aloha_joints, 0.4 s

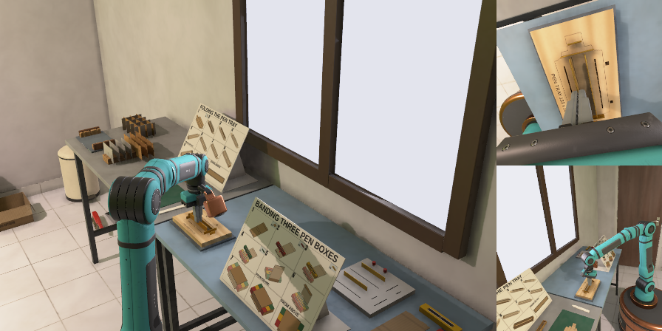R joints -59 3 107 0 70 135, 369 524 58, -1 0 -100, 97 25 -1, 1. Base. Camera -23 -1205 1115, 29 85 -43, 94 -34 -2
[-1.037, 0.052, 1.874, 0.005, 1.217, 2.352, 0.01, 0.000, 0.000, 0.000]

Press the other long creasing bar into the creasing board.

[-1.037, 0.055, 1.881, 0.005, 1.206, 2.352, 0.00, 0.000, 0.000, 0.000]
